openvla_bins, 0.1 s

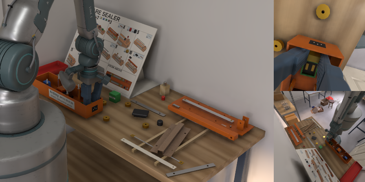R -182 54 1704, -7 86 50, -67 33 -67, 20. Base. Camera 895, 4 -88 -47

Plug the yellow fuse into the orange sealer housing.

128 129 128 128 128 128 32 128 128 128
